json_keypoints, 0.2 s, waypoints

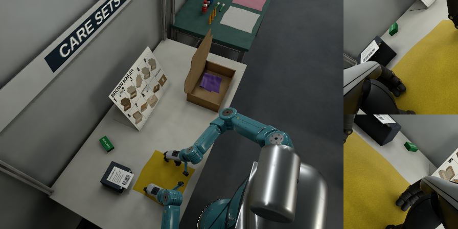R 501 -104 16, 0 0 -100, 100 -5 0, 40, tips 15 19 124, 21 74 126, 4 74 125. L 510 86 15, 0 0 -100, -100 5 0, 40, tips 15 -19 124, 21 -74 125, 4 -74 125. Base. Camera 325 299 1228, 22 -48 -85, -91 -42 0
{"right": {"points": [501.2, -104.1, 135.5, 471.4, -102.4, 15.5, 531.5, -105.5, 15.6], "thumb": [15.5, 19.1, 124.1], "index": [20.9, 74.2, 125.5], "middle": [4.0, 74.4, 125.4]}, "left": {"points": [510.2, 86.2, 135.4, 480.2, 87.7, 15.4, 540.2, 84.4, 15.4], "thumb": [14.7, -19.1, 124.4], "index": [21.2, -74.1, 125.3], "middle": [3.9, -74.2, 125.2]}, "base": [0.0, 0.0, 0.000]}

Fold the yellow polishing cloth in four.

{"right": {"points": [501.2, -104.1, 132.5, 471.3, -102.4, 12.5, 531.7, -105.5, 12.6], "thumb": [15.5, 19.2, 124.5], "index": [20.8, 74.3, 125.5], "middle": [4.2, 73.8, 125.5]}, "left": {"points": [510.1, 86.2, 132.4, 480.1, 87.7, 12.4, 540.3, 84.4, 12.4], "thumb": [14.8, -18.9, 124.4], "index": [21.5, -73.9, 125.0], "middle": [4.4, -74.0, 125.0]}, "base": [-0.1, -0.1, 0.000]}
